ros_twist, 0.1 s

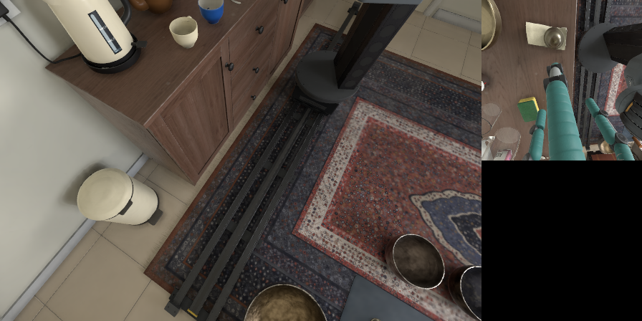R 368 -216 1014, 0 0 -100, -97 -24 0, 90. Base. Camera 548 1077 1297, 1 -37 -93, -100 -5 0

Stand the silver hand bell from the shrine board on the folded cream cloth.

finished: true
